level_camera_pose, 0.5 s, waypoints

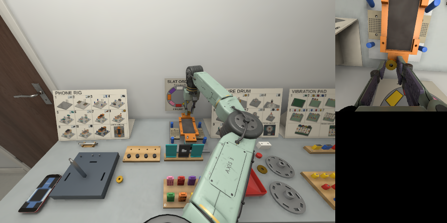R 138 434 603, 0 100 0, -100 0 -7, 28. Base. Head 0 36. Camera 558, 0 59 81, 100 0 0
R534609401500600500400500493028 B500500500 E500500

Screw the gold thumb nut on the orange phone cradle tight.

R534609401500600500400500493017
